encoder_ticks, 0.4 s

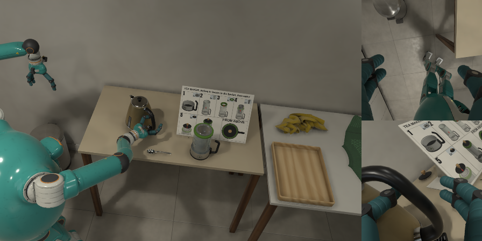R joints 78 20 -99 57 -20 -62 -118, 730 -63 124, 100 -2 0, -2 -91 -42, 55, tips 0 -37 145, 12 35 146, -12 35 146. L joints 95 103 -66 115 -66 100 -26, 336 383 333, 0 0 -100, 45 -89 0, 111, tips 0 64 145, 12 -63 146, -12 -63 146. Torso joints 486. Base. Camera -155 -969 1469, 54 44 -72, 69 -72 7
2939,2278,920,2699,1819,1343,709,55,0,-37,145,12,35,146,-12,35,146,3132,3219,1294,3356,1301,3189,1751,111,0,64,145,12,-63,146,-12,-63,146,486,0,0,2048

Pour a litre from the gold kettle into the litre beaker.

2936,2269,926,2680,1810,1351,731,45,0,-32,145,12,30,146,-12,30,146,3132,3219,1294,3356,1301,3188,1751,111,0,64,145,12,-64,147,-12,-63,146,486,0,0,2048
